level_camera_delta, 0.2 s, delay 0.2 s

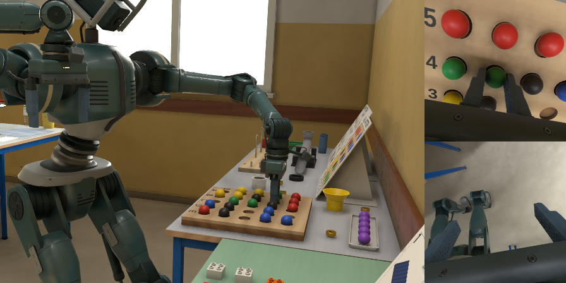R -313 129 952, 0 100 0, -59 0 -81, 110. L 199 390 1313, 0 100 0, -28 0 -96, 28. Base. Camera 431, 1 17 99, 100 -4 0

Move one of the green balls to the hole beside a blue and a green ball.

R500500500 L498488500500500500472
